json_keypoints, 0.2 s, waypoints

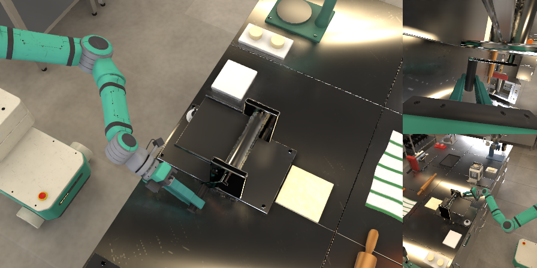R 857 14 59, 87 -1 -49, 49 0 87, 26. Camera 1049 -308 1188, -23 42 -88, 88 48 0
{"arm": {"points": [752.5, 15.0, 118.3, 845.7, 13.9, 39.3, 868.3, 13.9, 79.3]}}

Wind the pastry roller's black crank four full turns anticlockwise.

{"arm": {"points": [793.4, 13.9, 103.3, 887.8, 13.0, 26.9, 906.7, 12.7, 59.6]}}
